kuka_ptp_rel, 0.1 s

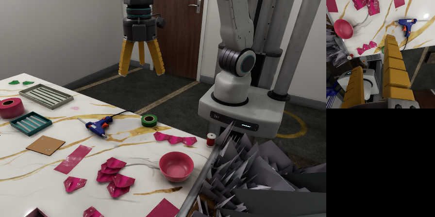R joints 31 16 92 72 -37, 392 -197 241, 0 0 -100, 11 -99 0, 92. Torso joints 421. Camera 846 155 466, -72 -44 -53, -52 85 0

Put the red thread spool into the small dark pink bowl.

PTP_REL {A1 -2.26, A2 -1.84, A3 4.72, A4 -2.87, A5 -1.80}
GRIP(79.5)
